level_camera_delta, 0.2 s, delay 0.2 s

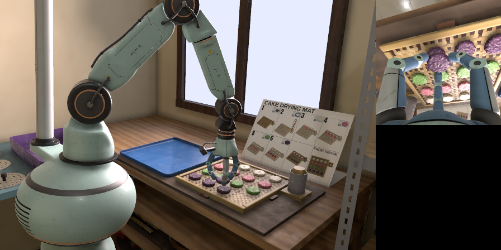R 132 473 1038, -1 100 1, -2 -1 100, 46, tips 0 -31 146, 27 15 147, -27 16 146. Base. Camera 1349, 1 26 96, 100 -2 0

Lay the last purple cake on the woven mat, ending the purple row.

R553521447499504499485t500509497i489493496m510493496
